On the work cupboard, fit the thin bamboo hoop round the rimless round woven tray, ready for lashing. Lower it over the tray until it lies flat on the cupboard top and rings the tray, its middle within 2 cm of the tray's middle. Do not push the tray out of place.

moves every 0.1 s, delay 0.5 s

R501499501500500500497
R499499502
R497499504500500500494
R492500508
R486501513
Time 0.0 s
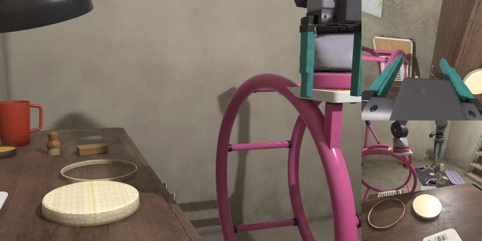C509 R560515394500600500403500475080e583370443

R480501517
R476501520500500500495
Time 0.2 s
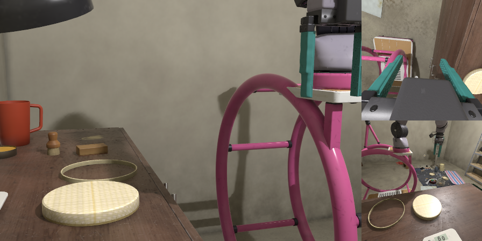C509 R560515394500600500403500475079e583370443

R472502524
R468503527500500500497
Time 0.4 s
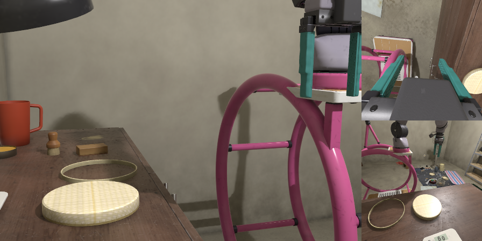C509 R558515395500600500403500475074e582370443

R465504530
R463504532500500501497
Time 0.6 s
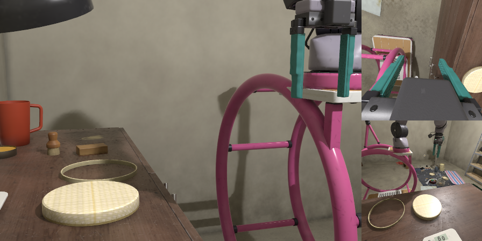C509 R555516398500600500403501475074e581370444

R463504532
R462505532
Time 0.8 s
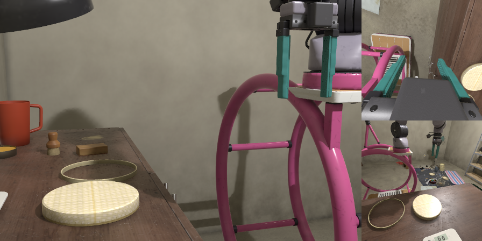C509 R549516402501600500403501475069e579370445

R462506533
R461506534500500500495
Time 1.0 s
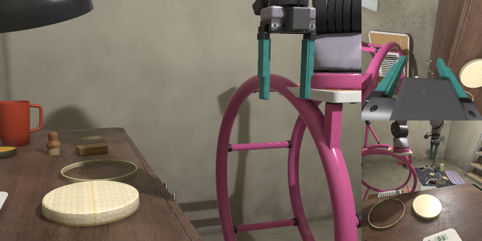C509 R542517408501600500403501475066e575370447

R461505534
R462507536500500500497
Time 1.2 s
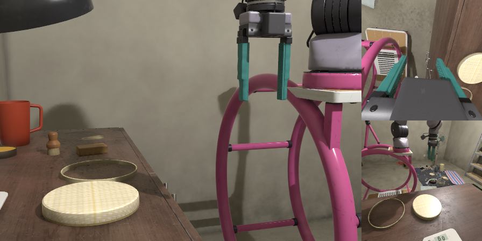C509 R534518414500600500403500475063e571370449

R464507535
R465507533500500501497
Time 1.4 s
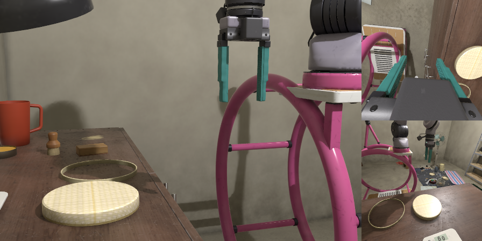C509 R526520421500600500403500475063e566371451

R468507530
R471507529
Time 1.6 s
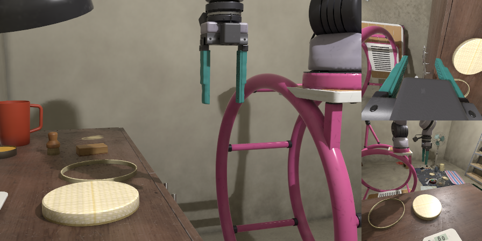C509 R518521428501600500403501475058e560372454

R474507526
R479507523500500500495
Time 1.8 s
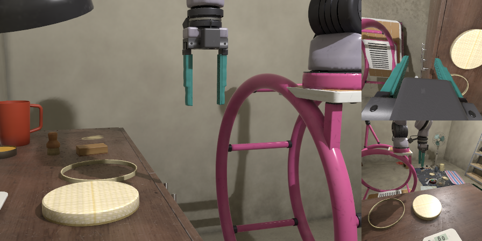C509 R510523435501600500403501475055e555374457

R482505519
R485503516500500500497
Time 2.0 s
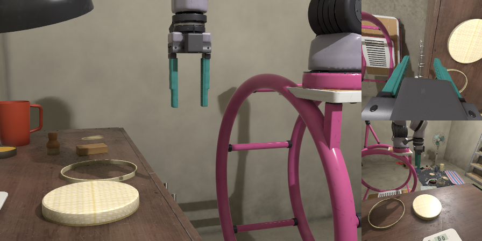C509 R503524441500600500403500474052e550376460

R489502512
R493501509500500501500
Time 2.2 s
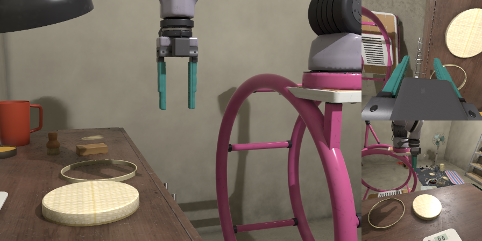C509 R497526447500600500403500474052e545378462

R497500506
R499499503
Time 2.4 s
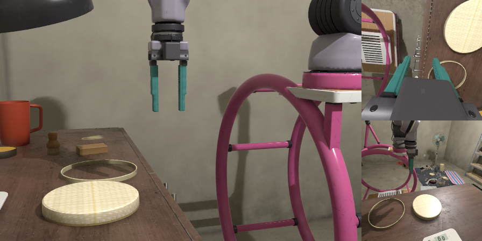C509 R492528452501600500403501475047e541380465

hold
hold
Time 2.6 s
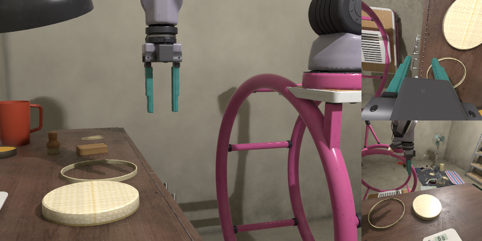C509 R489529454501600500403501474044e539381467

hold
hold
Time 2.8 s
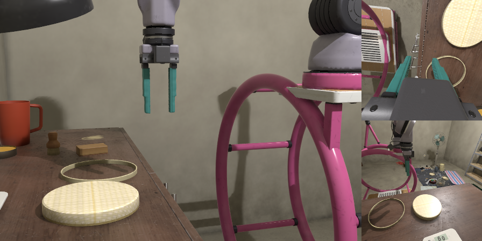C509 R488529456500600500403500475044e537382468

hold
R502498501
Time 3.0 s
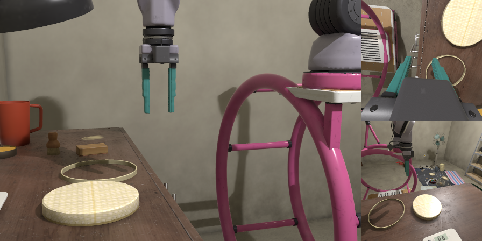C509 R488529456500600500403500475044e537382468

hold
hold
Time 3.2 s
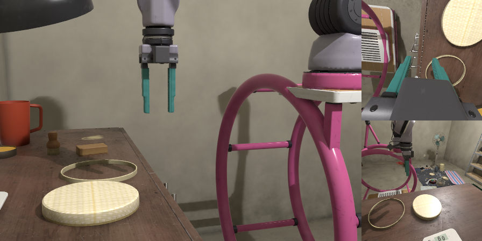C509 R488529456500600500403500475044e537382468

hold
R498500505
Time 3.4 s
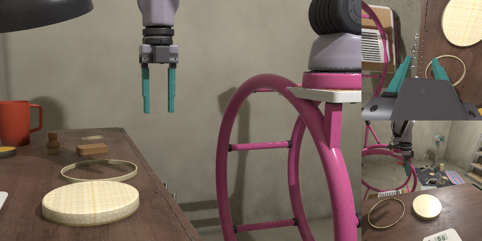C509 R488529456500600500403500475044e537382468

R495501511500500500496
R491502519
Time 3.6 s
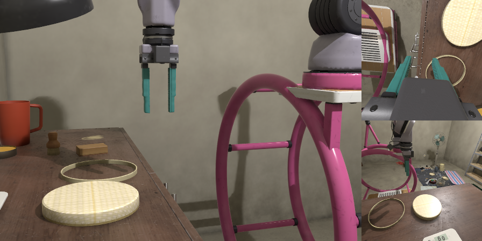C509 R488529456500600500403500475044e537382468

R488504525500500500495
R484507530
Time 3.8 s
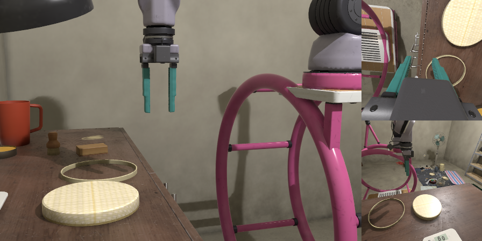C509 R488529456500600500403500475044e538381468

R482509533
R482512535
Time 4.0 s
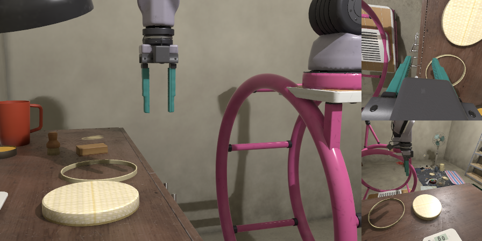C509 R487529457500600500403500475044e537382468

R483514536500500500496
R485516532
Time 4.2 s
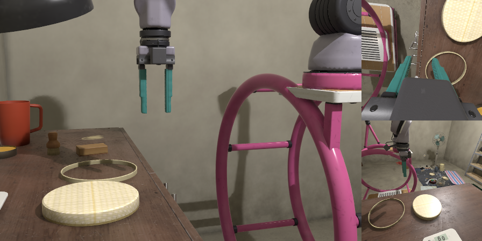C509 R485530461500600500403500475039e536382470

R487516527
R489517521500500501500
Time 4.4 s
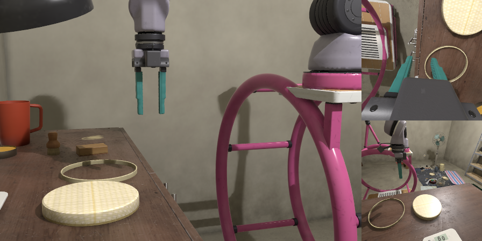C509 R481532468500600500403500474039e533384474

R492518518500500501497
R495517514
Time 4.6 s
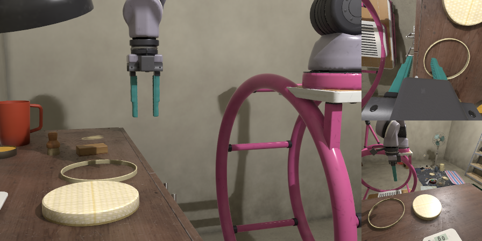C509 R478535475501600500403501474035e529387478

R497514510
R498511506
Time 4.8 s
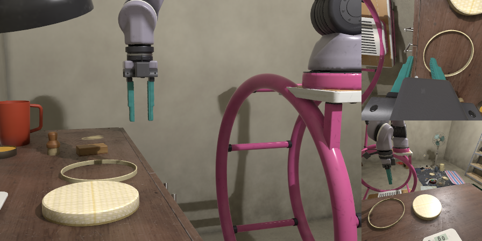C509 R474538481501600500403501475035e525390482

R499507504
hold
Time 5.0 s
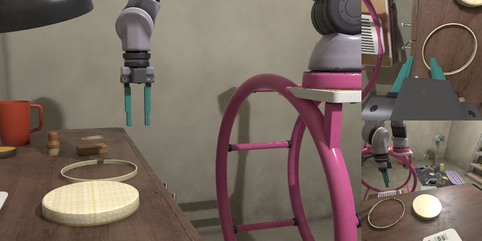C509 R472542485501600500403501474032e522393485

R501500501500500500497
hold
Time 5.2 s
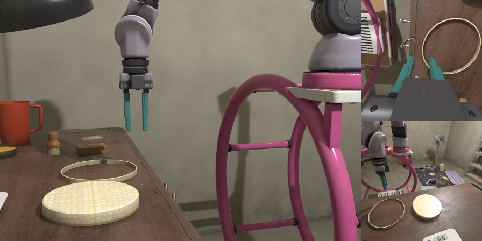C509 R471546488500600500403500475032e519396487

hold
hold
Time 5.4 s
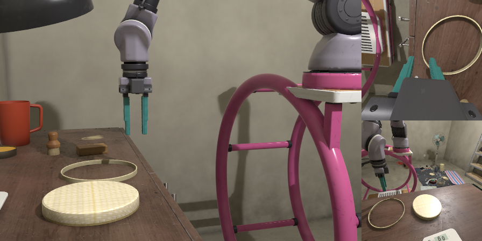C509 R471548489500600500403500475032e518398488

hold
hold
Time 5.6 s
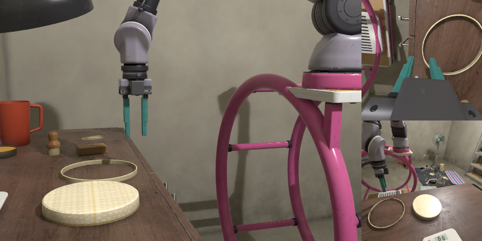C509 R471549489500600500403500475032e517399489

R500501500
R500505500500500500497
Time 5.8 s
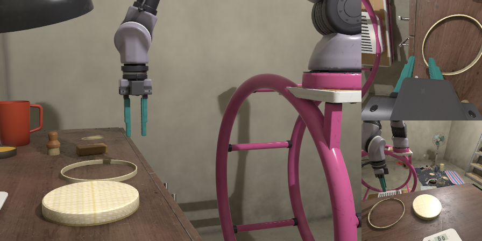C509 R471549489501600500403501475029e517399489

R501509499
R501513498
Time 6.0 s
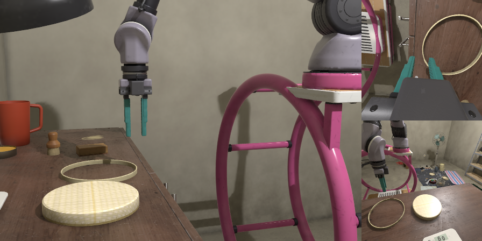C509 R471549489501600500403501475029e517399489

R501517497
R501519498
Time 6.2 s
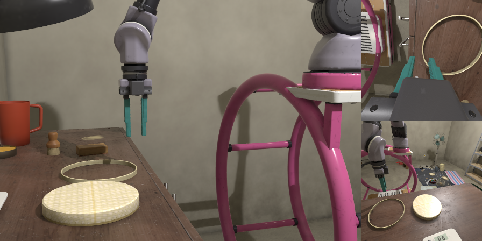C509 R471549489500600500403501475029e517399488

R501519498
R500519499500500501497
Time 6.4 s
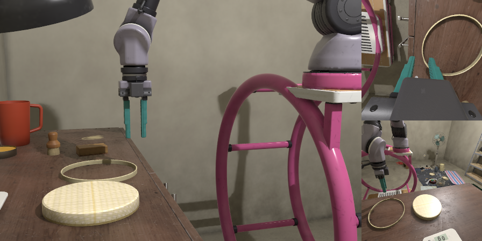C509 R470550489501600500403501475029e516400488

R500520499
R501519500
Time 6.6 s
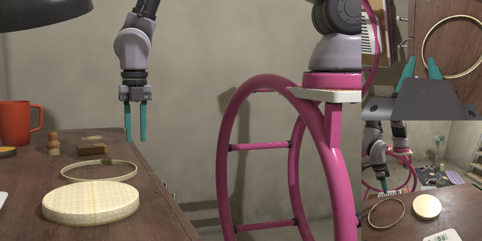C509 R470553488501600500403501474026e515402488

R502517500
R502514500500500500497
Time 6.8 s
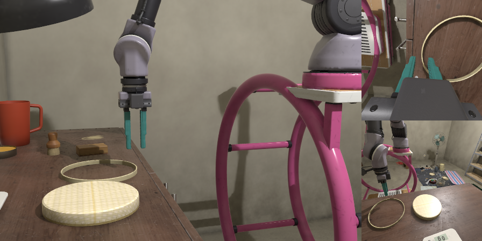C509 R471558488501600500403501475026e512405488

R501510500
R501505500
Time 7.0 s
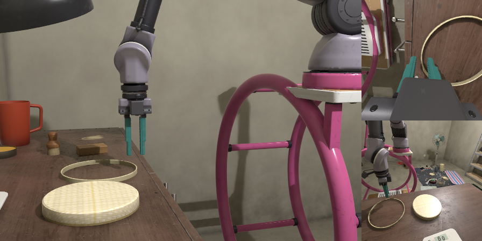C509 R470562487500600500403500474023e510408487

R501502501
hold
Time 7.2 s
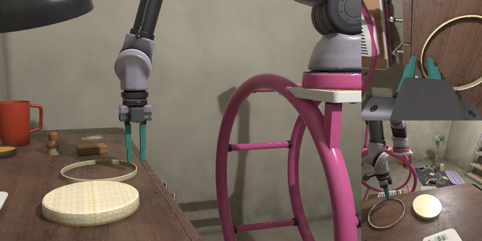C509 R470566487500600500403500475023e508411487

hold
hold
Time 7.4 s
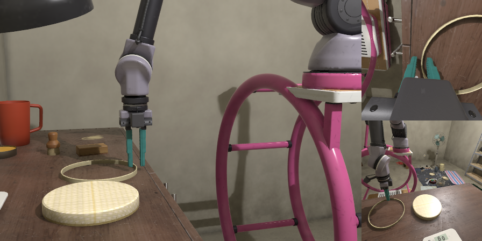C509 R471569487500600500403500475020e507414487

R501499500500500500480
hold
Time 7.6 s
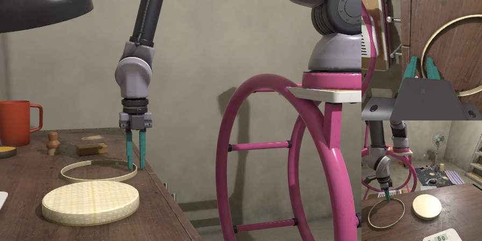C509 R471570487500600500403500475020e506415487

hold
hold
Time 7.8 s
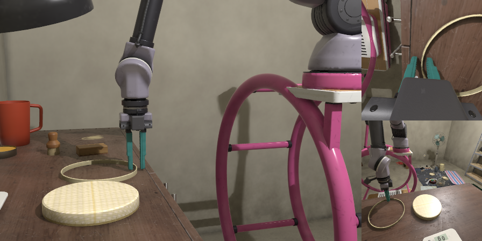C509 R471570487500600500403500475020e506415487

hold
hold
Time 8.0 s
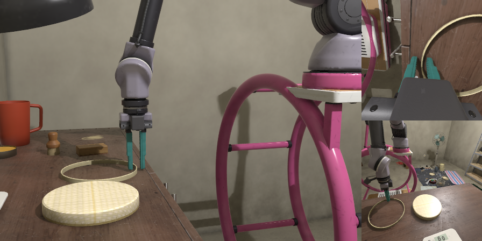C509 R471570487500600500403500475020e506415487

hold
hold
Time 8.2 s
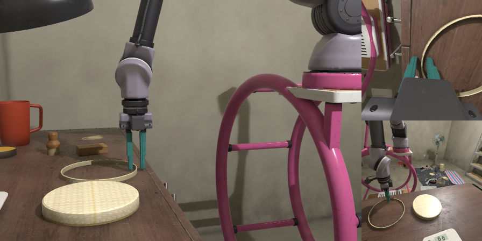C509 R471570487500600500403500475020e506415487

R501496501
R501493501
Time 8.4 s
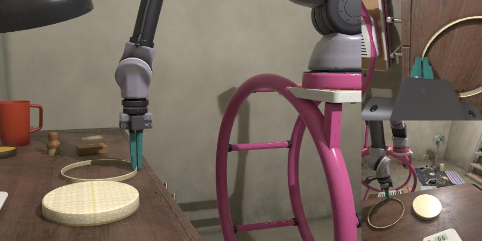C509 R471570487500600500403501475002e506415487

R501489500
R501487499
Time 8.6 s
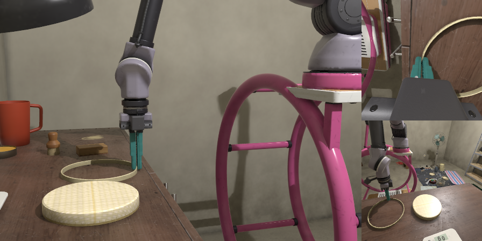C509 R471570487500600500403501475002e506415487

R501484498
R501483497
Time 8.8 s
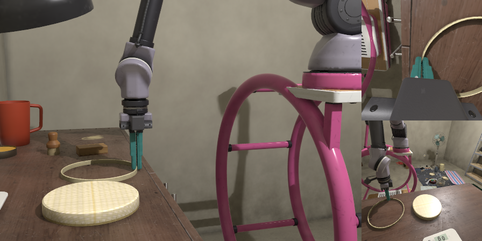C509 R471570487500600500403501475002e506415487

R501483495
R501483494
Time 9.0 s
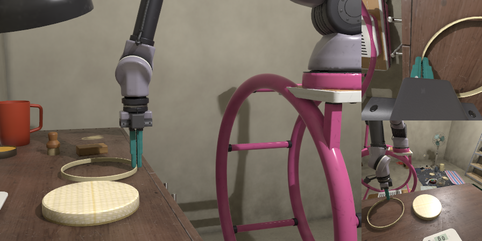C509 R471569487500600500403500475002e506414487

R501486493
R501488492
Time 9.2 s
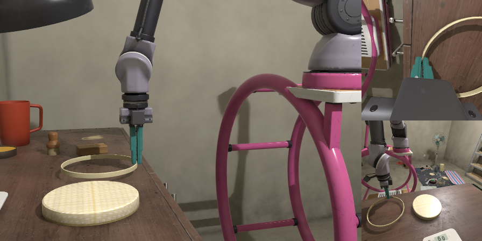C509 R471566487500600500403500475002e507412487

R502491491
R502492492
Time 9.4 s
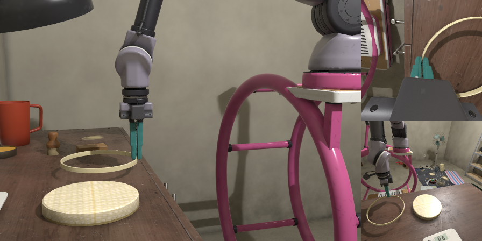C509 R471563486500600500403500474002e509410487

R501494495
R501496497
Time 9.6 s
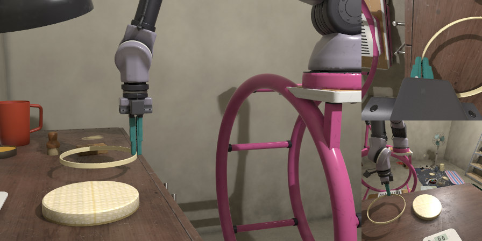C509 R471559485500600500403500474002e511407485

hold
hold
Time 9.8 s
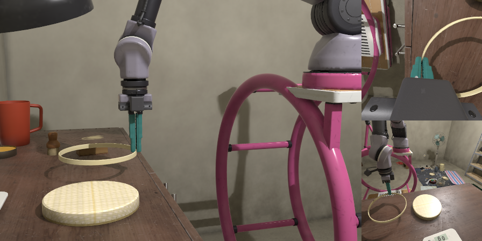C509 R471557483500600500403500474002e512405484

hold
R501499498
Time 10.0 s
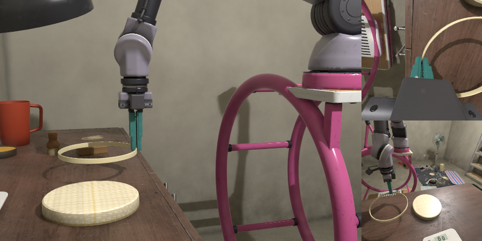C509 R471556481500600501403501475002e513404483

R502499495
R502499490
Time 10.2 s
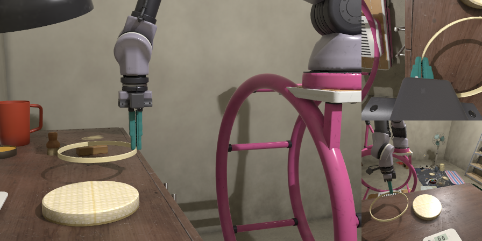C509 R472556480500600500403501475002e513404482

R502498486e501500486
R503498480500500499500e501500481
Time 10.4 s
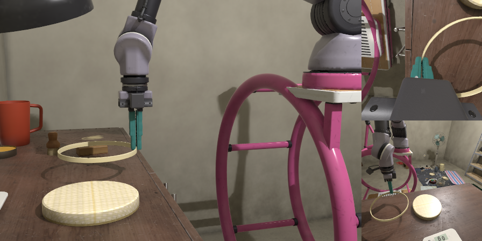C509 R472556480500600500403501475002e513404482

R504498476
R505499472500500499500
